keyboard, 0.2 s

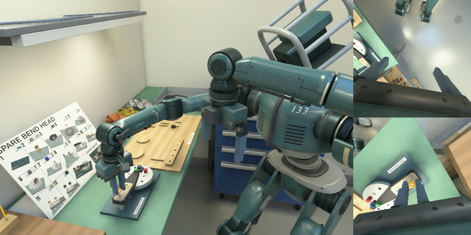R -215 559 638, 0 100 -1, -63 0 -77, 18. L 101 335 529, 0 100 0, 53 0 -85, 110. Base. Camera 662, -2 43 90, 100 4 0

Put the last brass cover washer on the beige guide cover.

R> x18
